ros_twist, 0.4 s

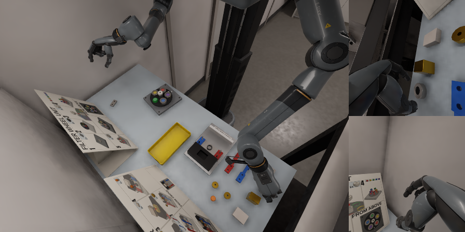R 619 -220 1158, 57 1 -82, 49 -80 33, 31, tips 17 14 124, 26 79 125, 6 44 75, -13 40 67. L 412 617 927, -39 32 -86, -50 -86 -9, 32, tips 16 -13 123, 27 -79 125, 6 -44 75, -13 -40 66. Camera 718 485 1643, -29 -44 -85, -77 64 -6

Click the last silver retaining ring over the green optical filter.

right_twist: {linear: {x: 0.000, y: 0.000, z: 0.000}, angular: {x: 0.00, y: 0.00, z: 0.00}}
right_gripper: {position: 0.031}
right_thumb: {thumb_x: 0.000, thumb_y: 0.000, thumb_z: 0.000}
right_index: {index_x: 0.000, index_y: 0.000, index_z: 0.000}
right_middle: {middle_x: 0.000, middle_y: 0.000, middle_z: 0.000}
right_ring: {ring_x: 0.000, ring_y: 0.000, ring_z: 0.000}
left_twist: {linear: {x: 0.001, y: 0.003, z: -0.025}, angular: {x: 0.00, y: 0.00, z: 0.00}}
left_gripper: {position: 0.032}
left_thumb: {thumb_x: 0.000, thumb_y: 0.000, thumb_z: 0.000}
left_index: {index_x: 0.000, index_y: 0.000, index_z: 0.000}
left_middle: {middle_x: 0.000, middle_y: 0.000, middle_z: 0.000}
left_ring: {ring_x: 0.000, ring_y: 0.000, ring_z: 0.000}
